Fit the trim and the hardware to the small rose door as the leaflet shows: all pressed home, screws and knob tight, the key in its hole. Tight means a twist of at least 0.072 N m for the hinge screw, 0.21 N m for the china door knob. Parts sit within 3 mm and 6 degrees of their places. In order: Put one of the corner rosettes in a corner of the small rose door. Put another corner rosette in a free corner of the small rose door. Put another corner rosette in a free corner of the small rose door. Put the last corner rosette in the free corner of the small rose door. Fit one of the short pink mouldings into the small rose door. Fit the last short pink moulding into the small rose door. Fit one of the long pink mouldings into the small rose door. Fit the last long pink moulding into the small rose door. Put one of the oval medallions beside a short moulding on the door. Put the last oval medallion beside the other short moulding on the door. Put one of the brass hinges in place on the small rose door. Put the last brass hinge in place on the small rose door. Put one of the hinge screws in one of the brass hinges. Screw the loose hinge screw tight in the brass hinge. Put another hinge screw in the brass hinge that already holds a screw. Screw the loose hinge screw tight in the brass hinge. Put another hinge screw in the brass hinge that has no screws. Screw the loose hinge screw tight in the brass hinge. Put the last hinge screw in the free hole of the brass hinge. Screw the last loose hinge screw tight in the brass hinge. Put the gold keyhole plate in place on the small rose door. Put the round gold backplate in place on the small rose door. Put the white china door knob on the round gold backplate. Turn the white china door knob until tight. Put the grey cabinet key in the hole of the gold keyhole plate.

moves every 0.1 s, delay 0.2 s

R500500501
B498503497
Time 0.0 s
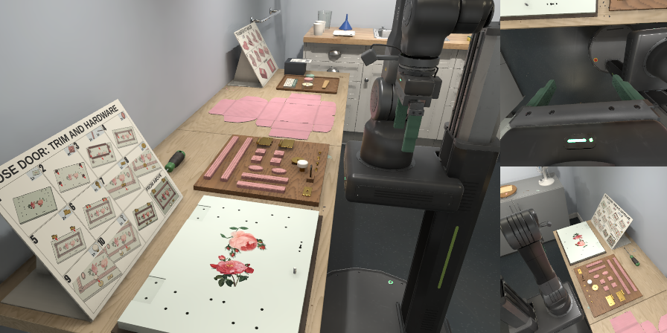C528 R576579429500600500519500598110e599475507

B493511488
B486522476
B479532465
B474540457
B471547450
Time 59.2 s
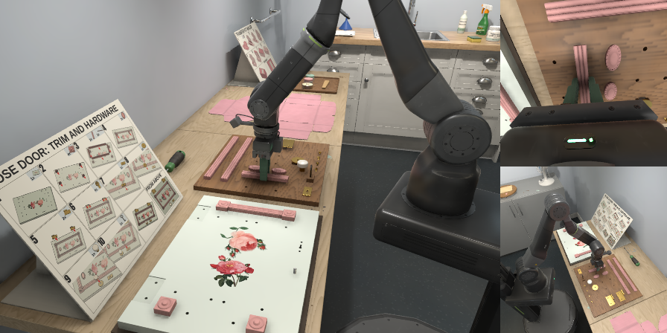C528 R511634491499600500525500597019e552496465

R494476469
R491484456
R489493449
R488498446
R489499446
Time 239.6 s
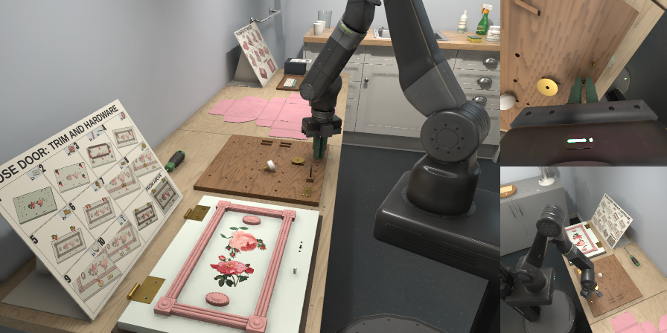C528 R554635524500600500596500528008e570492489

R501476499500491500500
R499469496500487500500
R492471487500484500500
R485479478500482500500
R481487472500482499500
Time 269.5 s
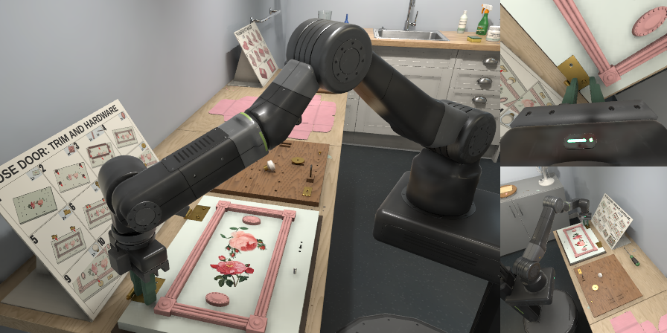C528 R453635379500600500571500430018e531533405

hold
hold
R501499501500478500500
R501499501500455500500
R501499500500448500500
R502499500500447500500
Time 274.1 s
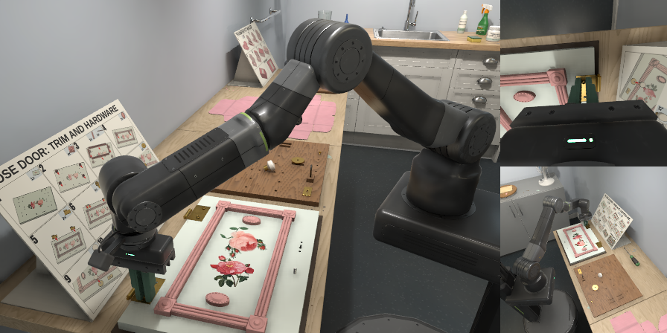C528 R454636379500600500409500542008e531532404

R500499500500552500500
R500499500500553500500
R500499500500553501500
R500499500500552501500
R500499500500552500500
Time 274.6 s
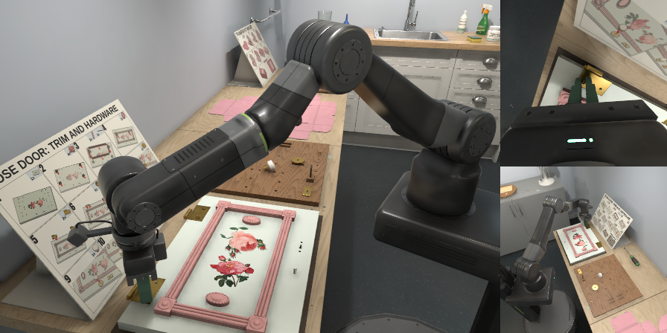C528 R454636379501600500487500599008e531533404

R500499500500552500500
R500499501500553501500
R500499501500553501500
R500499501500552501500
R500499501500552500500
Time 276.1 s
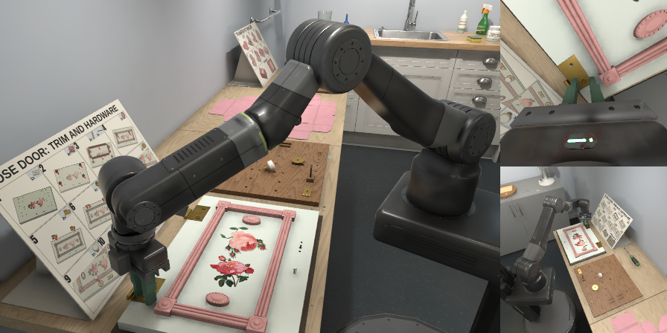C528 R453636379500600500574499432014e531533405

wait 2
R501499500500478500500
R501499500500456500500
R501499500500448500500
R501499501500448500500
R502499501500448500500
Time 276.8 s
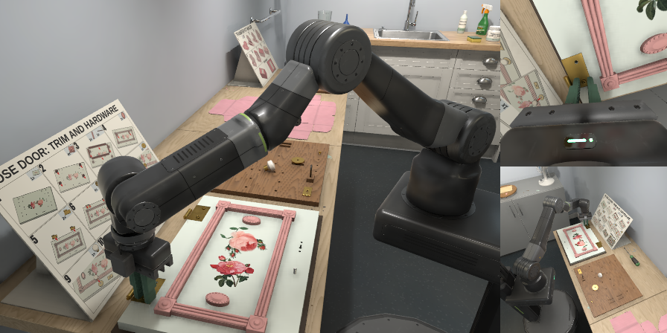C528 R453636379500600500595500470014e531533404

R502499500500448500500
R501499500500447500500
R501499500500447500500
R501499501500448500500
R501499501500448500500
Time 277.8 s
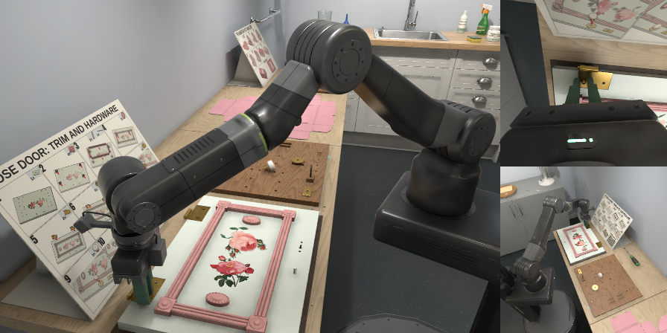C528 R454636379500600500486500599014e531533404

R501498500500447500500
R501498500500448500500
R501499501500448500500
R501499501500448500500
R501499500500448500500
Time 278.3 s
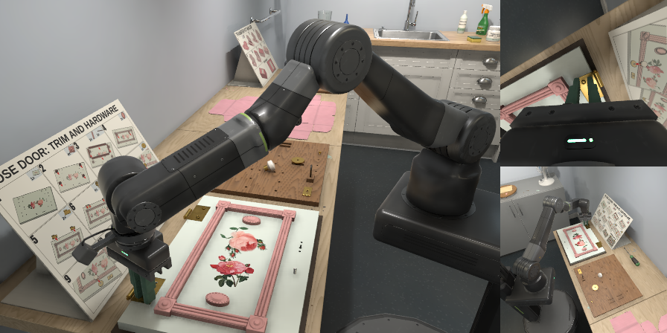C528 R453636379500600500409500541014e531533404

R501499500500448501500
R501499500500448501500
R502499501500447500500
R501499500500447500500
R501499500500448500500
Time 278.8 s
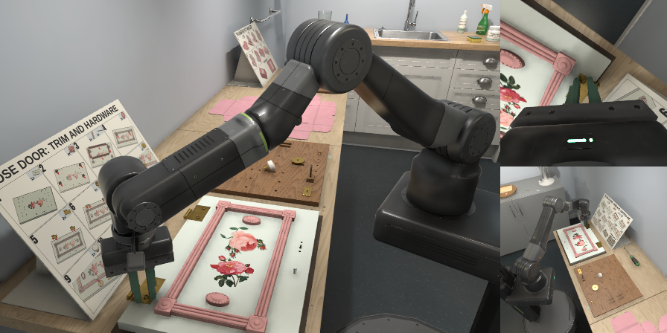C528 R453636379500600500417500445014e531533404

R501499500500448500500
R501499501500448500500
R501499501500451500486
R502499501500467500500
R502499500499485500500
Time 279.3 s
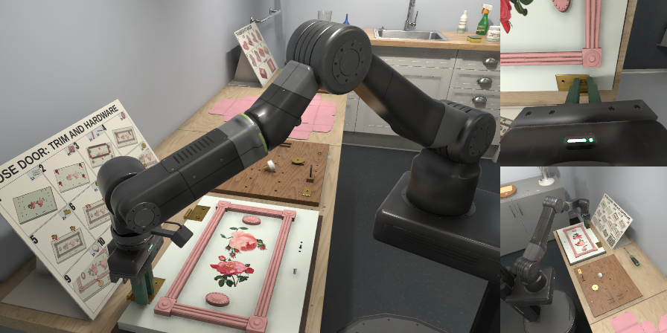C528 R453636379500600500502500400014e531533404

R501499500499495500500
hold
hold
hold
R501499500500500501500
hold
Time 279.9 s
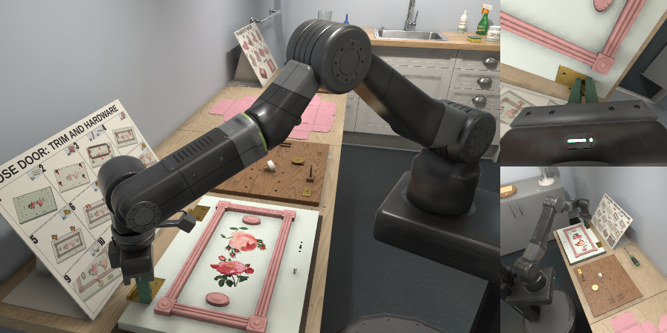C528 R454636379501600500524499403007e531533404

hold
R501499500500522500500
R501499500500544500500
R501499500500550500500
R501499500500550500500
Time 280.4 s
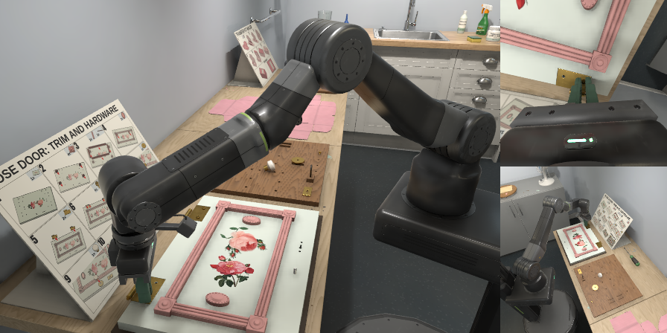C528 R454636379500600500491500400007e531532404

R501499500500551500500
R501499500500551500500
R501499500500551500500
R501499500500551500500
R501499500500551500500
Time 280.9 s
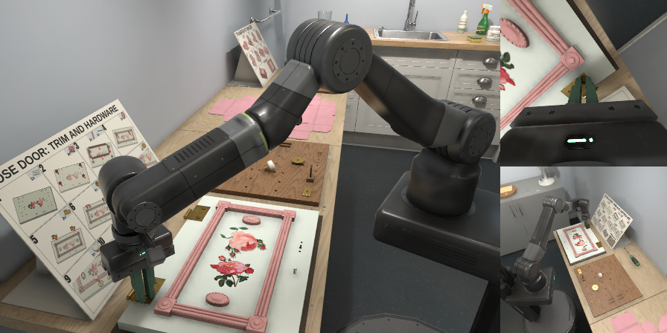C528 R454636379500600500413500451007e531532404

R501499500500551500500
R501499500500551500500
R501499500500550500500
R501499500500550500500
R501499500500551500500
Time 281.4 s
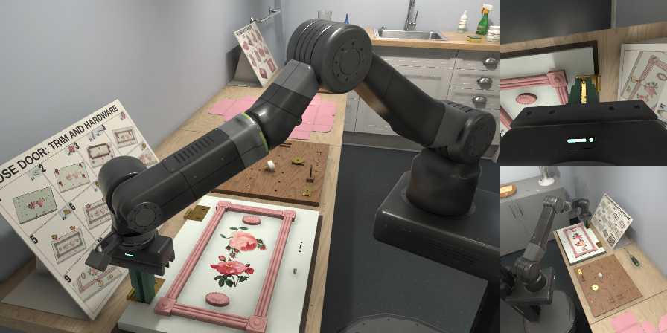C528 R454636379500600500411500545007e531533404

R501499500500551500500
R501499500500551500500
R501499500500551501500
R501499500500551501500
R501499500500551500500
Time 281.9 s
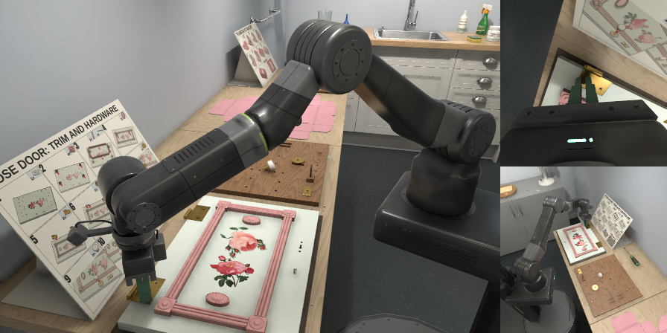C528 R454636379500600500488500599007e531533404

R501499500500551500500
R501499500500551500500
R501499500500551500500
R501499500500550501500
R501499500500548501500
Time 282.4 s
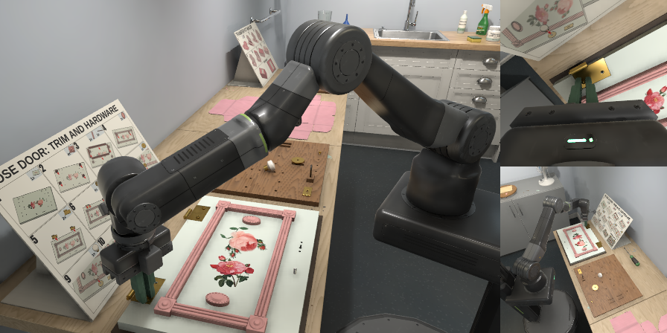C528 R454636379501600501576499565007e531533404

R501500500499537500500
R501501500499524500500
R501501500500519500500
R501501500500518500500
R501501500500518500500
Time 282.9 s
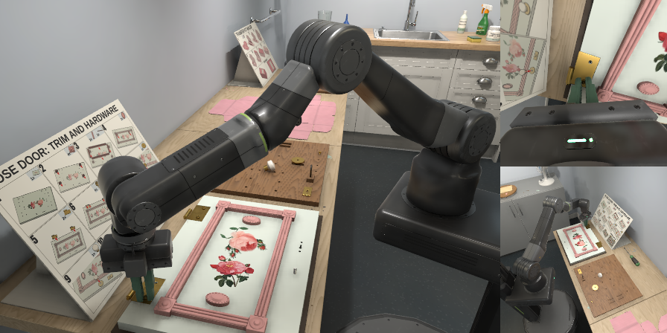C528 R454636379500600500600500507007e531533404

R501501500500518500500
R501501500500518501500
R501501500500518501500
R501501500500518500500
R501501501500518500500
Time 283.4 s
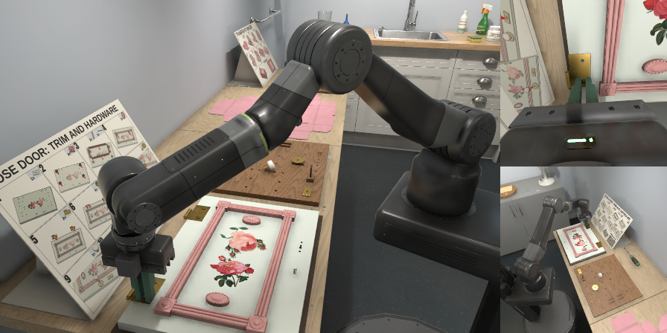C528 R454636379500600500596500473007e531533404

R501501501500517500500
R501501501500517500500
R501500501500518500500
R501499501500517500515
R501499501500513500506
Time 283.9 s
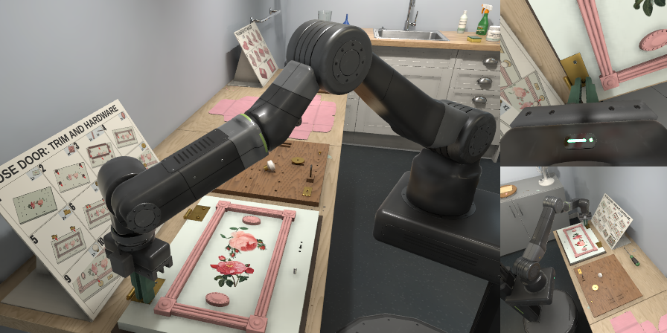C528 R453636379500600500582500442008e531533404

R501499501500509500500
hold
hold
hold
hold
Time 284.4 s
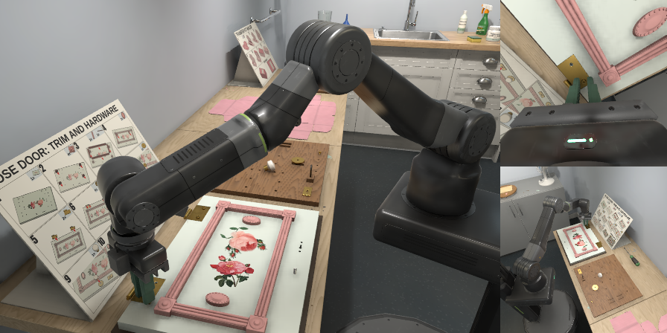C528 R453636379500600500573500431014e531533404

R502491500
R502481501500499500500
R506469508500496500500
R512464516500495500504
R520472529500494501500
R527486539500494500500
R530494544500494500500
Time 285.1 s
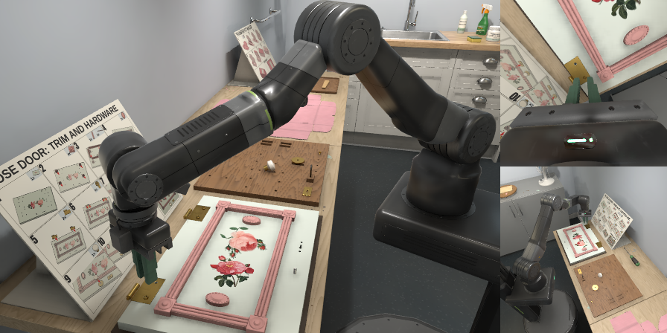C528 R457622384500600500577500436014e537520410

R531498544500493500500
R531499544500493500500
R531499545500494499500
R531499545500494499500
R531499544501494500500
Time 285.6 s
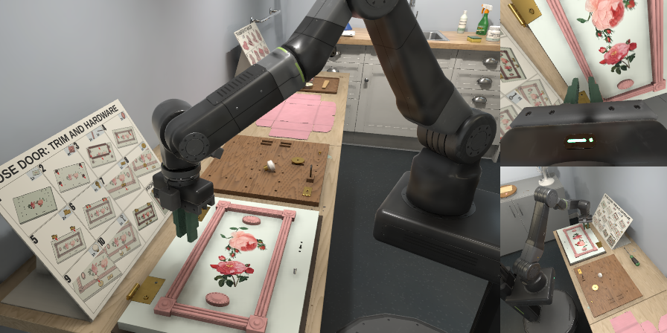C528 R473620408500600500584500446018e546504423

R531499544501494500500
R531499544500493500500
R531499545500493500500
R531499545501494500500
R531499544501494499500
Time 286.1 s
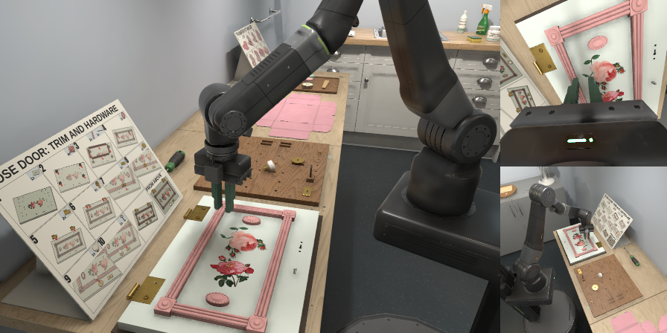C528 R490620433500600499590500457018e555494436

R531499544500494499500
R530499544500494500500
R531499544500493500500
R531500544501493500500
R531500545501494500500
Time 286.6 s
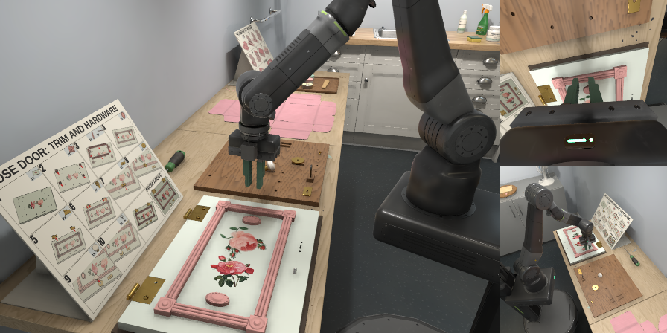C528 R506620458500600499595500468018e563488448

R530499545501494500500
R530499544500494500500
R531499544500494500500
R531499545501493499500
R530500544501493499500
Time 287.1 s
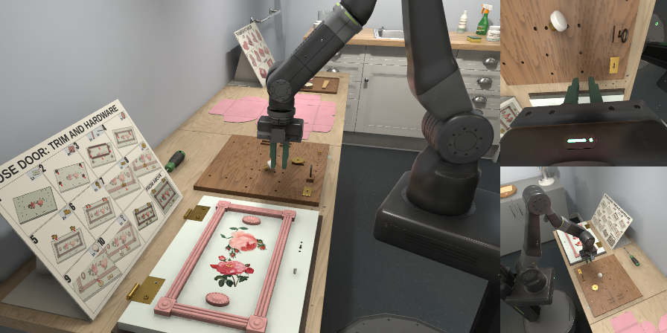C528 R522620483500600499598500480018e570485460

R530500544501494500500
R530499545501494500500
R530499545501494500500
R530501544501493500500
R530502544501493499500
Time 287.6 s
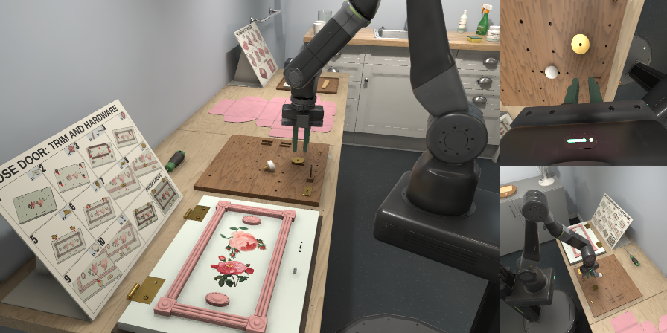C528 R539620508500600499600500493018e576484473

R529507543501494499500
R526515540501494500500
R519522530501494500500
R512525518500494499500
R505518508
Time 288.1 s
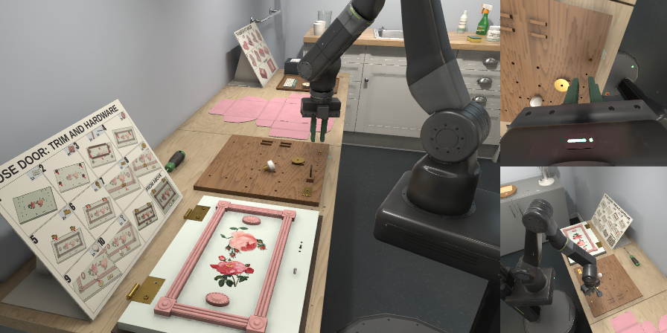C528 R554625531499600500600501505018e577489488

R502510502501498500500
hold
hold
R500499500
hold
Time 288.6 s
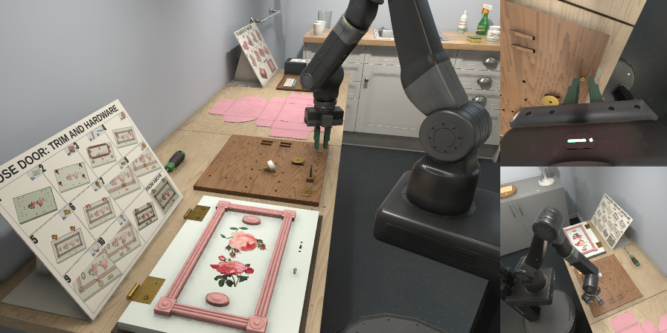C528 R557632534500600500599500511018e574492493

hold
hold
R500500498
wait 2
R500499499
hold
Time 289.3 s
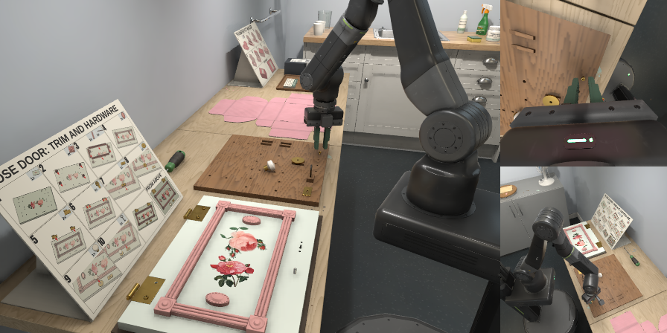C528 R556632534500600500599500511018e574492493

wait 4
R500505499
R500510499
R501509499
R501506499
R501503499
hold
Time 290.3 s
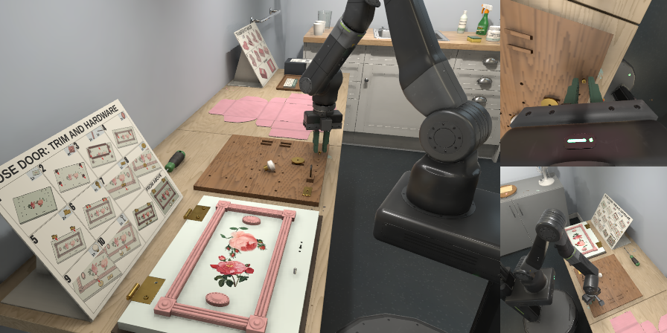C528 R556636534500600500599500511018e571494495

hold
R500499499500500500482
hold
hold
hold
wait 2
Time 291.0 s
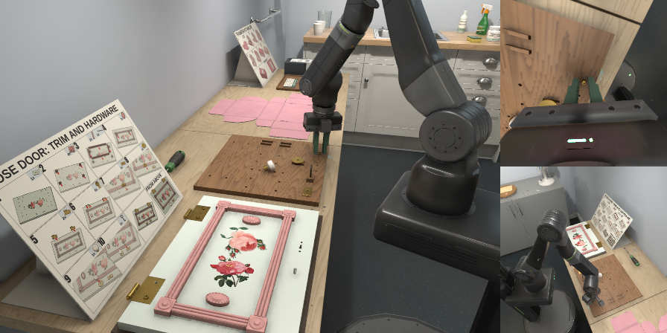C528 R556636534500600500599500511009e571495495

hold
hold
R501496499
R500492499
R500489499500498500500
R500486498500494500500
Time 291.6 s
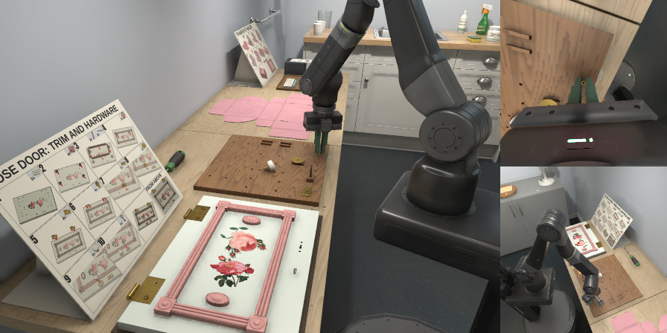C528 R556635534500600500599500511008e572494494

R497481494500490500500
R493477489500486500500
R487482480500483500500
R482490473500481500500
R480495470500481500500
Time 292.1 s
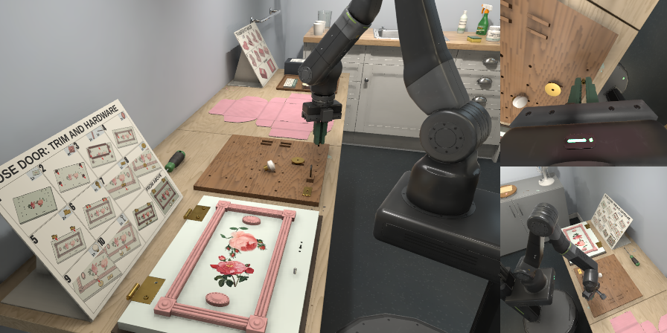C528 R553625529500600500595500532008e576488486

R479497470500481500500
R480498470499481500500
R480499469499481500500
R480500470500482501500
R480500470500482501500
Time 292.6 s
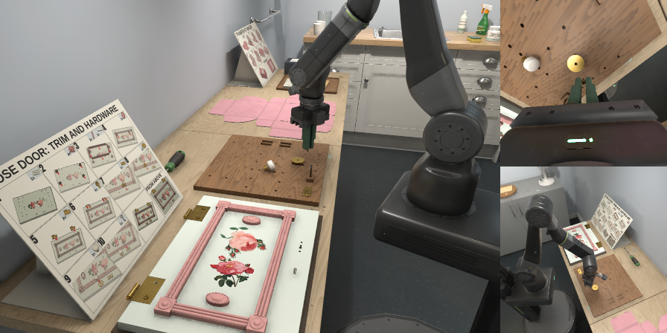C528 R541624512501600500577499564008e573486475

R480499470499481500500
R480499470499481500500
R479500470500481500500
R479500470500481500500
R480500470499481501500
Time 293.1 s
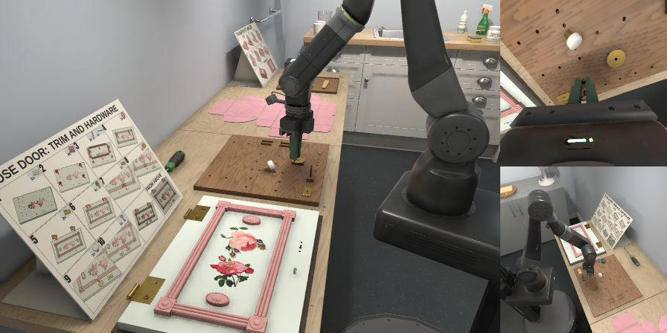C528 R530624495501600501549499587008e568486466

R481500470499481501500
R480499471499481500500
R480499471500482500500
R480499470500482500500
R480499470499481501500
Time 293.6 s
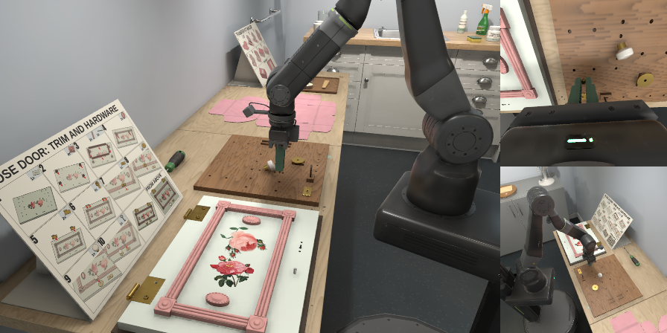C528 R518624479501600501514499599008e564488457

R480500471499481500500
R480500471500481500500
R480499470500481500500
R480499470499481501500
R480500471499481501500
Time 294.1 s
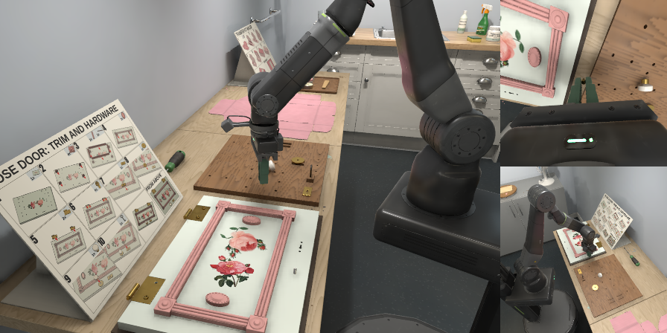C528 R506624462501600501477499597008e559490448

R481500471500482500500
R481499471500482500500
R480499471499481500500
R480499471499481500500
R480499471500481501500
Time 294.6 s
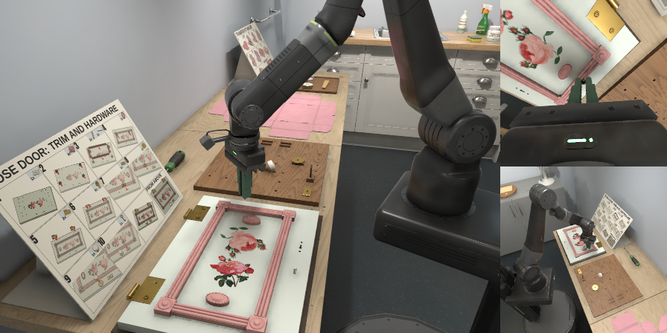C528 R495624445501600500444500583008e554494440

R481499471500481501500
R481499471499481500500
R480499471499482500500
R480500471500482500500
R481500471500481500500
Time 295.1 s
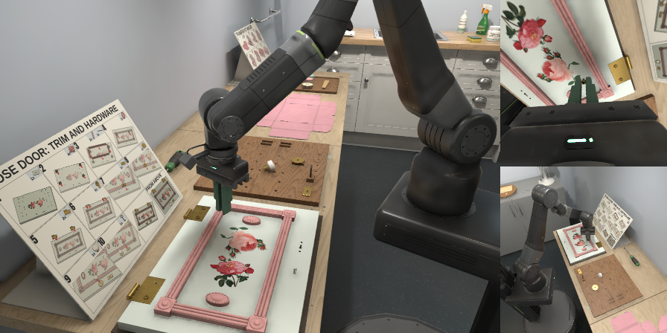C528 R483624428500600500418500557008e549500431

R480499470499481501500
R480499471499481501500
R481499471500481500500
R480499471500481500500
R480500471500482501500
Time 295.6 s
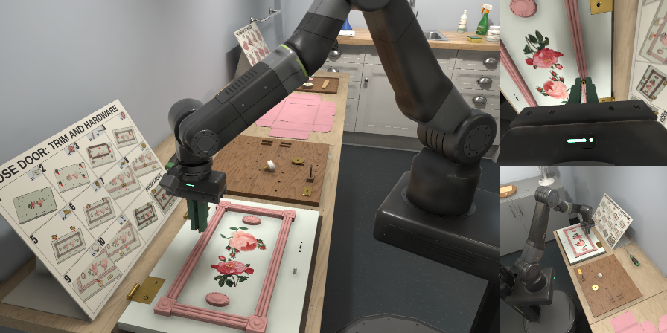C528 R472624412501600500403501523008e543507423

R480501471499482501500
R481502471499481500500
R481505472500481500500
R482509473500481501500
R486513480500482501500
